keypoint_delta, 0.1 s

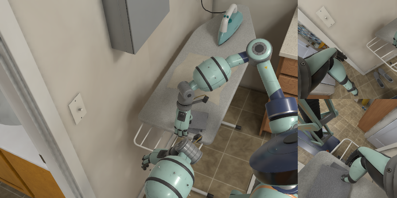R 76 1185 897, 17 91 37, -40 41 -82, 36, tips 15 21 124, 21 72 125, 4 72 125, -12 73 122. L -35 1036 608, 0 100 0, 89 0 -46, 96, tips 15 12 123, 21 -106 124, 4 -106 125, -13 -107 122. Camera 2097, -6 74 67, 100 8 0

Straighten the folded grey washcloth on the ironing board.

R501506502499501500499500499t500500500i500500500m500500500r500500500 L500500500
